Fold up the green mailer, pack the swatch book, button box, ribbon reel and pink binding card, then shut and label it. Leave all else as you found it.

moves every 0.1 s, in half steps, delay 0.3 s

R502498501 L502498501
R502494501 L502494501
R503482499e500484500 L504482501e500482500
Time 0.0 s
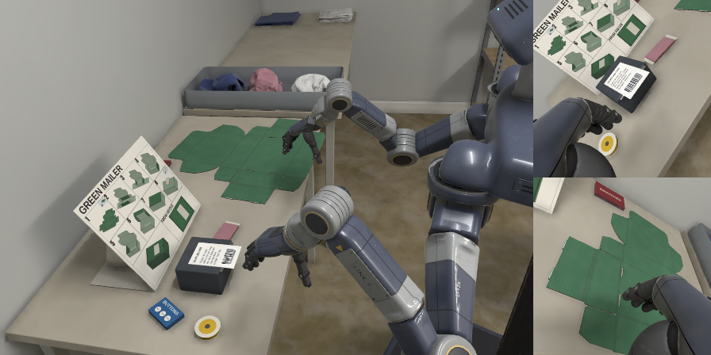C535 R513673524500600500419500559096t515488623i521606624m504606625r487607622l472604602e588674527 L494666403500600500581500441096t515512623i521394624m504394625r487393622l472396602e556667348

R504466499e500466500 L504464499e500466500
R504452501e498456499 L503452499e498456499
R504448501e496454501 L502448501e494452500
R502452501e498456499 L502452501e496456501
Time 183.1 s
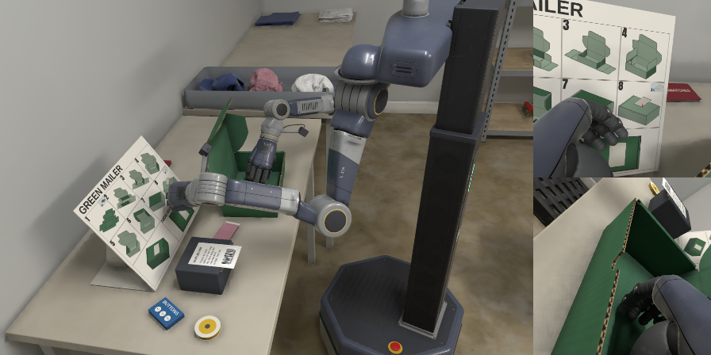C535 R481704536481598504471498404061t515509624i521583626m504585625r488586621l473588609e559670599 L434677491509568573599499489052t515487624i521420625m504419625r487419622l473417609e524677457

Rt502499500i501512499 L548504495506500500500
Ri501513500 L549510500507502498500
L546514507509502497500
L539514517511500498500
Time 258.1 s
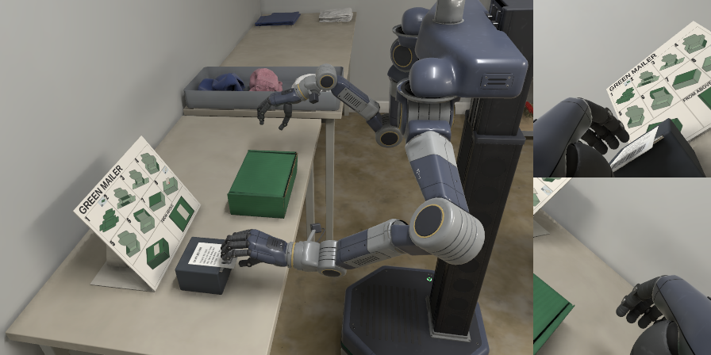C535 R491670574463593504407463507052t515513624i521580626m504581625r487581621l472583609e590686576 L466688438421559516558581489041t515481624i521425625m504425625r488424622l473422609e566631386

hold
Lt500495500i500505500m500505500r500505500l500505500
Lt500496500i500505500m500505500r500505500l500505500
Lt500496500i500505500m500505500r500505500l500505500
Lt500496500i500505500m500505500r500505500l500505500
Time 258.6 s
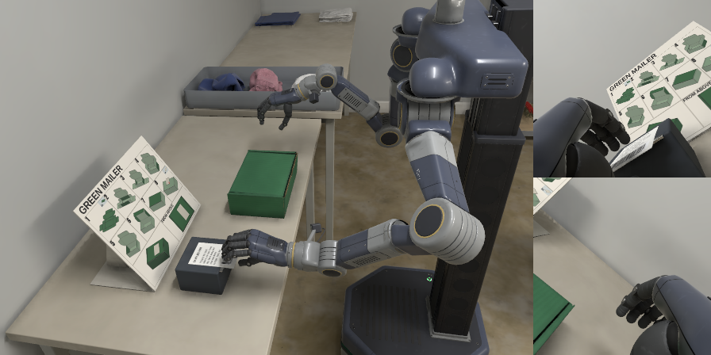C535 R491670574463593504407463507052t515513624i521580626m504581625r487581621l472583609e590686576 L466688438421559516558581489033t515477624i521429625m504429625r488429622l473427609e566631386

Lt500495500i500505500m500505500r500505500l500505500
Lt500495500i500505500m500505500r500505500l500505500
Lt500495500i500505500m500505500r500505500l500505500
Lt500495500i500505500m500505500r500505500l500505500
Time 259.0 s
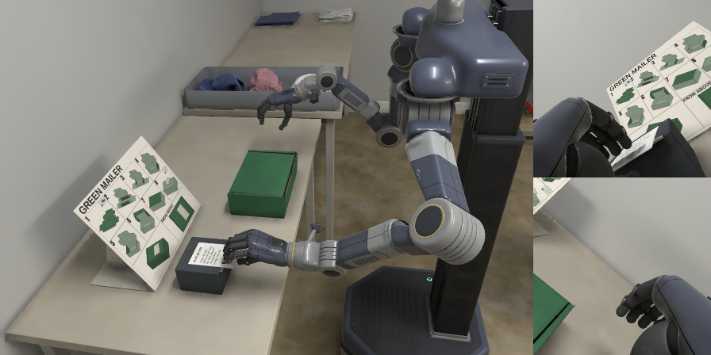C535 R491670574463593504407463507052t515513624i521580626m504581625r487581621l472583609e590686576 L466688438421559516558581489020t515472625i521436625m504436626r488436622l472434609e566631386

Lt500495500i500506500m500506500r500505500l500505500
Lt500495500i500506500m500506500r500505500l500505500
Lt500495500i500506500m500506500r500505500l500505500
Li500503500m500501500r500505500l500505500
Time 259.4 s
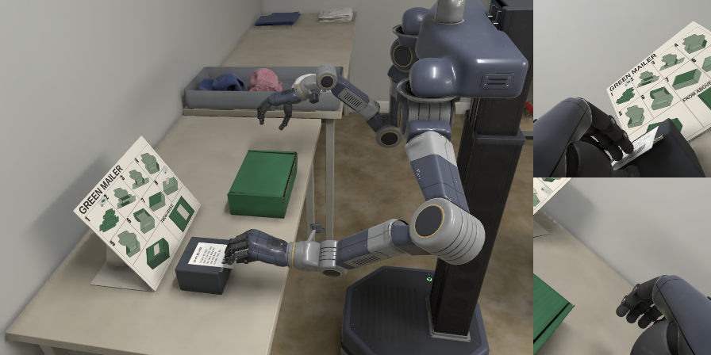C535 R491670574463593504407463507052t515513624i521580626m504581625r487581621l472583609e590686576 L466688438421559516558581489008t515465625i521443626m504443626r488442622l472440609e566631386

L506494500500502500500t500495498i500503498m500502498r500506500l500506500
L517486499t501490496i499504497m500503497
L526474498t501489496i499506497m500504498r500502499
L532460494r500504498
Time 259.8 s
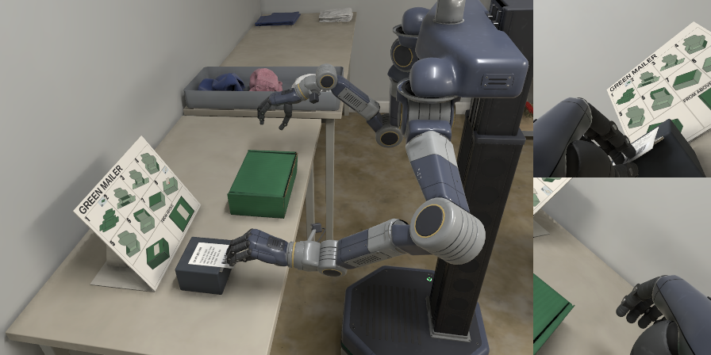C535 R491670574463593504407463507052t515513624i521580626m504581625r487581621l472583609e590686576 L466688438421559516558581489003t515464625i521446626m504445626r488448622l472446609e566631386

L539446492i500506498
L534440493i500506498r500501500
L527440496l500501500
L522440499m500503499r500501500
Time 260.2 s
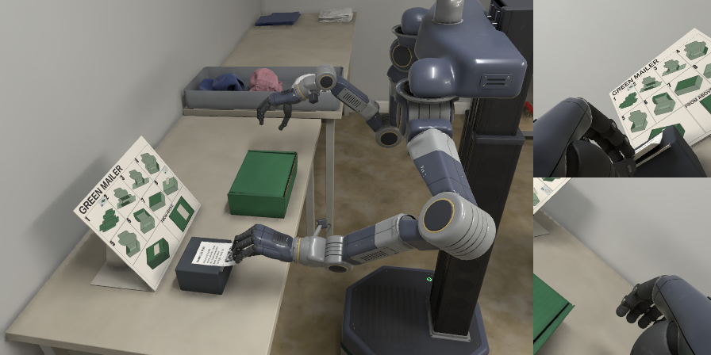C535 R491670574463593504407463507052t515513624i521580626m504581625r487581621l472583609e590686576 L473680436421559516558581489000t515459623i521447625m504447625r487452621l472450609e573623384

L508430501
L487416502
L482430504
L492466504
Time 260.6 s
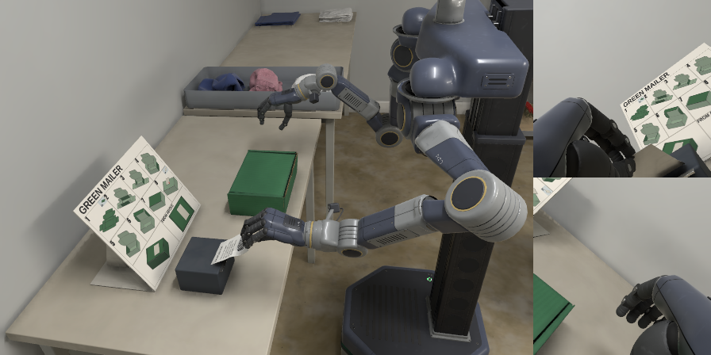C535 R491670574463593504407463507052t515513624i521580626m504581625r487581621l472583609e590686576 L477668436421559516558581489000t515459623i521448625m504447625r487452621l472450609e580612383

L499492502
hold
L502498501
hold
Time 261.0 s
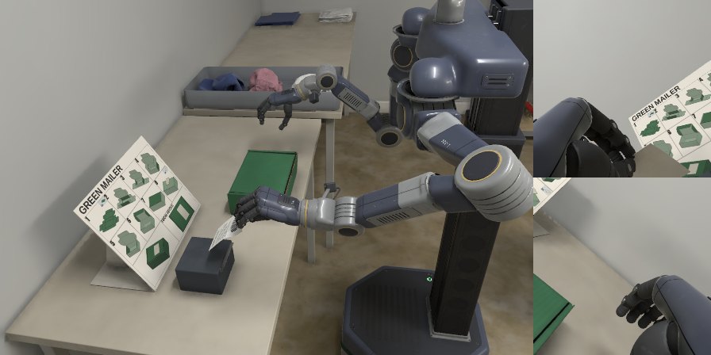C535 R491670574463593504407463507052t515513624i521580626m504581625r487581621l472583609e590686576 L474657436421559517558581489000t515459623i521448625m504448625r487453621l472450609e580606383

R502500501497500501500 L504498508
R501504492485496499500 L502500543e473518499
R499508483472494495500 L504502583e446532499
R499510478467492493500e494496513 L504504601497500501500e430546502
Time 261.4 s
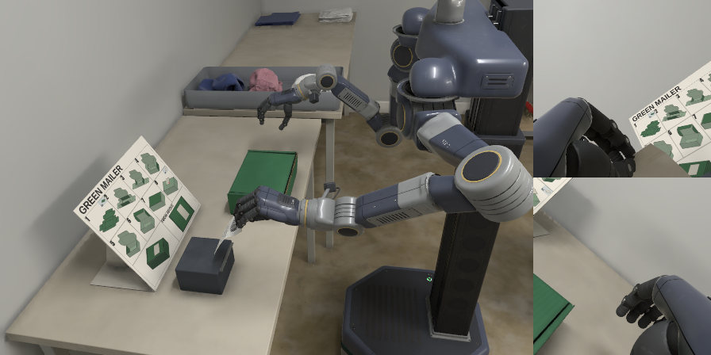C535 R491670574463593504407463507052t515513624i521580626m504581625r487581621l472583609e591686576 L474657436421559517558581489000t515459623i521448625m504448625r487453621l472450609e580606383

R499510478465492492500 L504506601e423556508
R499508477464492494500 L502502600e414558517
R500508475464492494500 L502498600e411562527
R500510475466492495500 L507502599e409566537
